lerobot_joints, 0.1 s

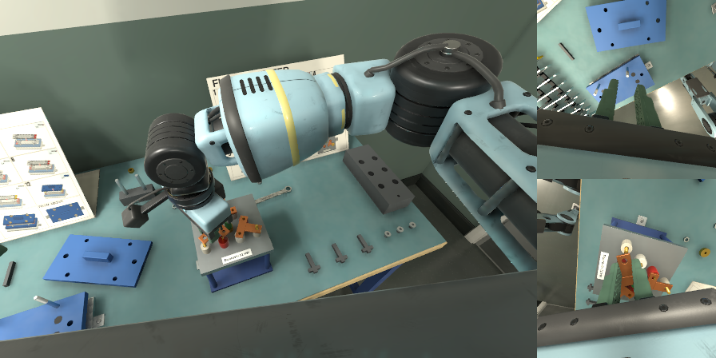R joints 107 1 -101 96 93 -79 -36, 359 75 186, -1 -1 -100, 75 66 -1, 17. L joints 128 83 -112 125 94 -91 10, 339 399 251, 0 0 -100, -53 -85 0, 25. Torso joints 494. Base. Head -7 50. Camera 121 -8 613, 63 -8 -77, -12 -99 0
{"right_j1.pos": 107.4, "right_j2.pos": 0.7, "right_j3.pos": -101.2, "right_j4.pos": 96.5, "right_j5.pos": 93.2, "right_j6.pos": -78.9, "right_j7.pos": -35.9, "right_grip.pos": 15, "left_j1.pos": 127.8, "left_j2.pos": 83.4, "left_j3.pos": -111.6, "left_j4.pos": 125.4, "left_j5.pos": 93.9, "left_j6.pos": -90.6, "left_j7.pos": 9.6, "left_grip.pos": 23, "t1.pos": 493.9, "forward.pos": 0.0, "left.pos": 0.0, "turn_left.pos": 0.0, "pan.pos": -7.0, "tilt.pos": 50.3}

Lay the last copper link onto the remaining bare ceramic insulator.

{"right_j1.pos": 106.7, "right_j2.pos": 0.0, "right_j3.pos": -101.4, "right_j4.pos": 95.6, "right_j5.pos": 92.6, "right_j6.pos": -78.4, "right_j7.pos": -37.7, "right_grip.pos": 0, "left_j1.pos": 127.8, "left_j2.pos": 83.4, "left_j3.pos": -111.6, "left_j4.pos": 125.4, "left_j5.pos": 93.9, "left_j6.pos": -90.6, "left_j7.pos": 9.6, "left_grip.pos": 23, "t1.pos": 493.9, "forward.pos": 0.0, "left.pos": 0.0, "turn_left.pos": 0.0, "pan.pos": -7.0, "tilt.pos": 50.3}
